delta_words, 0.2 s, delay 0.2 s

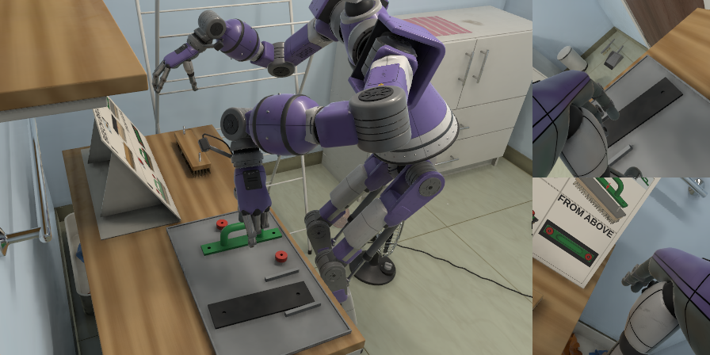R -251 654 1389, -10 99 -4, -92 -10 -39, 96, tips 15 -12 123, 21 106 124, 4 106 125, -13 107 122. L -12 675 759, 0 100 0, -28 0 96, 42, tips 15 -8 118, 15 -86 119, 6 -44 74, -10 -40 66. Base. Camera 791, 2 58 82, 100 -4 0

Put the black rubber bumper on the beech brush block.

R right 0t500500500i500500500m500500500r500500500 L right 24 down 54 near 79 ccw 4 close 1t499501500i500500500m500500500r500500500 B500500500
